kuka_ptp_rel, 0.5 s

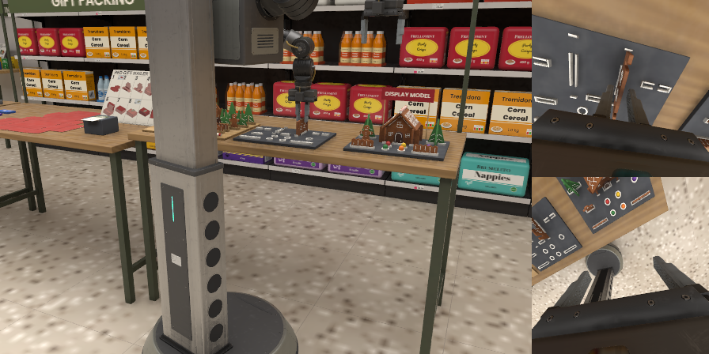R joints -30 140 34 126 -57 29 162, 423 -342 1248, 0 0 -100, 0 -100 0, 110. L joints 84 0 -118 68 -62 5 -5, 560 58 927, 0 0 -100, 26 -97 0, 24. Torso joints 885. Base. Camera -990 -1055 1285, 73 61 -31, 65 -76 0

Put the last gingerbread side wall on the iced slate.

R: PTP_REL {A1 0.01, A2 0.12, A3 0.11, A4 0.08, A5 0.03, A6 0.03, A7 0.20}
L: PTP_REL {A1 1.57, A2 11.60, A3 4.30, A4 16.03, A5 -3.34, A6 -6.39, A7 13.92}
